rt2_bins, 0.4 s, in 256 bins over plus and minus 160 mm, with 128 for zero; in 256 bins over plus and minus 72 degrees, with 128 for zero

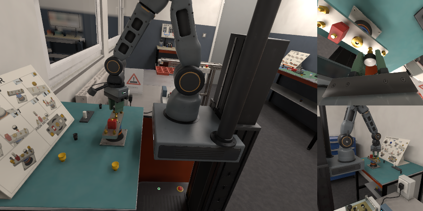R 343 -29 130, 0 0 -100, 75 -67 0, 28. Base. Camera 234 634 480, -10 -89 -44, -99 6 10

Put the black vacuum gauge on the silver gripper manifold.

0 129 128 122 128 128 128 255 128 128 128
